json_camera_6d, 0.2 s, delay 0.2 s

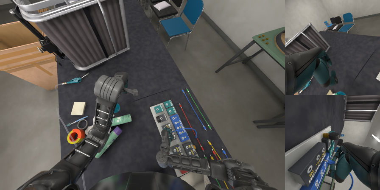R 227 286 744, 78 -12 61, -39 -86 33, 2, tips 18 34 106, 18 57 108, 6 45 63, -11 43 56. L -91 -46 528, 0 36 93, 0 93 -36, 11, tips 18 -28 106, 18 -65 107, 6 -43 75, -10 -41 66. Base. Head 0 69. Camera 895, 0 -36 -93
{"right": {"position": [0.227, 0.286, 0.744], "rotation": [-0.489, 0.499, 0.716, -0.389, -0.859, 0.333], "gripper": 0.002, "thumb": [0.018, 0.034, 0.106], "index": [0.018, 0.057, 0.108], "middle": [0.006, 0.045, 0.063], "ring": [-0.011, 0.043, 0.056]}, "left": {"position": [-0.091, -0.046, 0.528], "rotation": [1.000, 0.001, -0.001, -0.001, 0.932, -0.363], "gripper": 0.011, "thumb": [0.018, -0.028, 0.106], "index": [0.018, -0.065, 0.107], "middle": [0.006, -0.043, 0.075], "ring": [-0.010, -0.041, 0.066]}, "base": [0.000, 0.000, 0.000], "head": [0.000, 1.200]}

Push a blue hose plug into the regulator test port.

{"right": {"position": [0.226, 0.294, 0.752], "rotation": [-0.484, 0.509, 0.711, -0.409, -0.850, 0.331], "gripper": 0.000, "thumb": [0.019, 0.041, 0.103], "index": [0.021, 0.049, 0.104], "middle": [0.006, 0.045, 0.063], "ring": [-0.011, 0.044, 0.055]}, "left": {"position": [-0.091, -0.046, 0.528], "rotation": [1.000, 0.001, 0.000, -0.001, 0.932, -0.363], "gripper": 0.011, "thumb": [0.017, -0.028, 0.106], "index": [0.018, -0.065, 0.107], "middle": [0.006, -0.043, 0.075], "ring": [-0.010, -0.041, 0.066]}, "base": [0.000, 0.000, 0.000], "head": [0.000, 1.200]}
